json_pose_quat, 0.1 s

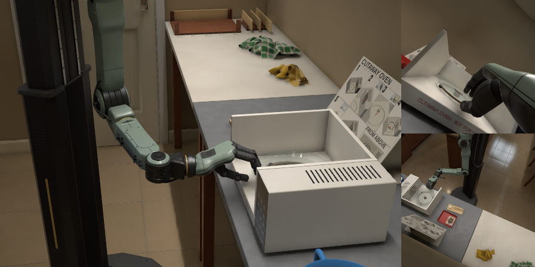R 516 -79 41, 71 33 -62, 56 27 78, 23, tips 20 36 149, 27 77 150, 5 78 150, -16 78 146. Base. Camera 756 -1355 821, -25 85 -45, 96 29 0
{"arm": {"position": [0.516, -0.079, 0.041], "rotation": [0.233, 0.481, 0.761, 0.367], "gripper": 0.023, "thumb": [0.020, 0.036, 0.149], "index": [0.027, 0.077, 0.150], "middle": [0.005, 0.078, 0.150], "ring": [-0.016, 0.078, 0.146]}, "base": [0.000, 0.000, 0.000]}

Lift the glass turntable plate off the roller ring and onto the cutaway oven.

{"arm": {"position": [0.525, -0.073, 0.034], "rotation": [0.238, 0.479, 0.756, 0.377], "gripper": 0.024, "thumb": [0.020, 0.035, 0.149]}}
